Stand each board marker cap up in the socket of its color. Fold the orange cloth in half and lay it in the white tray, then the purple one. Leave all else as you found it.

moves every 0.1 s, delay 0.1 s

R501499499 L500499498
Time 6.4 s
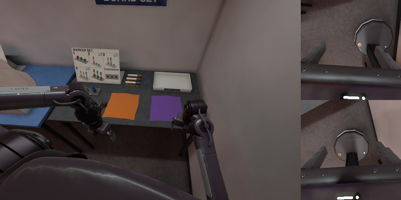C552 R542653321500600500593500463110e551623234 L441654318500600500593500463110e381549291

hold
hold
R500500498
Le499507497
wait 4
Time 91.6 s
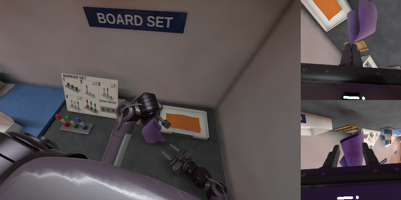C552 R522681312435541565429500429049e551623201 L501638335506594534426527438003e458624253

R506491518500481500500
R505492514500485500500
R503495507500491500500
hold
hold
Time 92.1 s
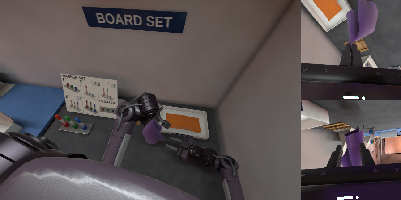C552 R525679318423541548447500415037e562624217 L500638334506594534426527438003e458624252

hold
hold
hold
hold
hold
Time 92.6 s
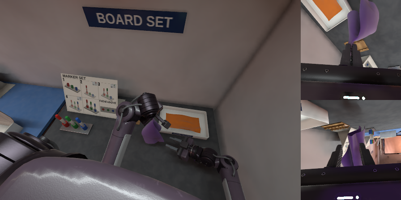C552 R525679318423541549447500415037e562624217 L500638334506594534426527438003e458624252

hold
hold
hold
hold
hold
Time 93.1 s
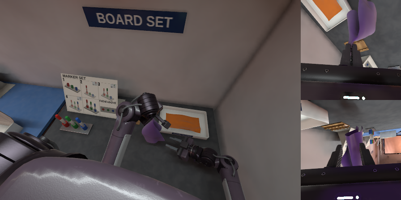C552 R525679318423541549447500415037e562624217 L500638334506594534426527438003e458624252

hold
hold
hold
hold
hold
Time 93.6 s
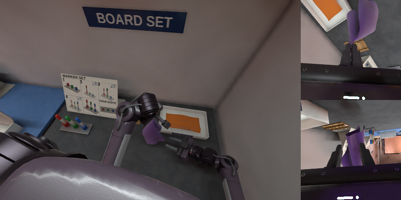C552 R525679318423541549447500415037e562624217 L500638334506594534426527438003e458624252

hold
hold
hold
hold
hold
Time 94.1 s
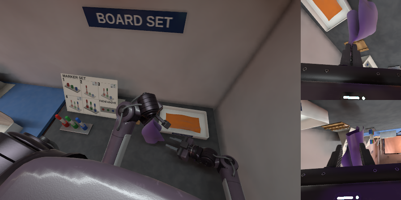C552 R525679318423541549447500415037e562624217 L500638334506594534426527438003e458624252

hold
hold
hold
hold
hold
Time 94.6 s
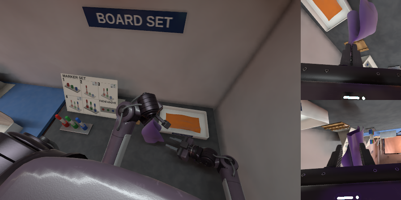C552 R525679318423541549447500415037e562624217 L500638334506594534426527438003e458624252

hold
hold
hold
hold
hold
hold
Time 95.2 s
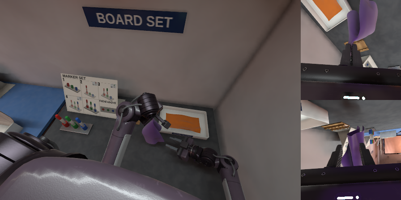C552 R525679318423541549447500415037e562624217 L500638334506594534426527438003e458624252

hold
hold
hold
hold
hold
R493502504
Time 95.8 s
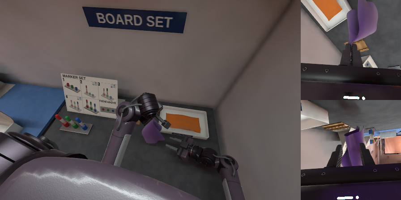C552 R525679318423541549447500415037e562624217 L500638334506594534426527438003e458624252

R486504508
R483505510
R484506509
R485505509
R487504507
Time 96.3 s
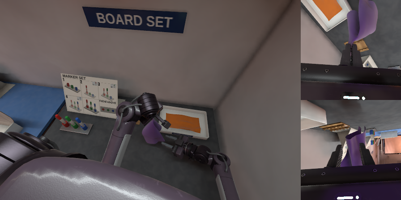C552 R517681323422540549447500415037e559624222 L500638334506594534426527438003e458624252

R492502504
hold
hold
hold
hold
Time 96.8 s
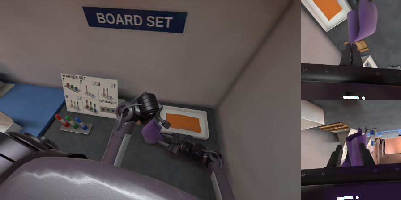C552 R515682324423541549447500415037e558624224 L500638334506594534426527438003e458624252

hold
R499500499500500500462
hold
R500499499
hold
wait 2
